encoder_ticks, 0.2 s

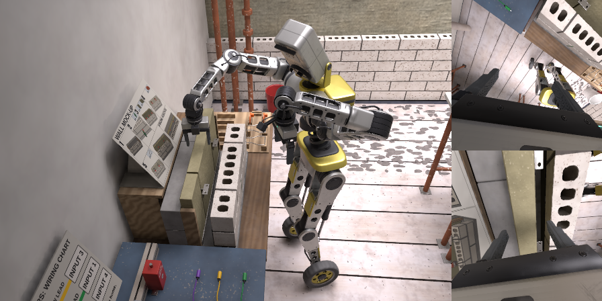R joints 112 4 -118 60 -57 80 -31, 535 -27 361, 0 0 -100, -98 20 0, 80. L joints 13 127 19 110 137 -103 28, 278 337 558, 0 0 -100, 0 -100 0, 110. Torso joints 478. Base. Camera 630 1298 1470, -12 -74 -66, -97 22 -8
3327,2096,701,2733,1398,2959,1693,80,2195,3494,2260,3305,3606,877,2370,110,478,0,0,2048

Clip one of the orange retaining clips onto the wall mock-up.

3345,2139,711,2805,1384,2954,1633,80,2195,3495,2261,3305,3607,876,2370,110,478,0,0,2048
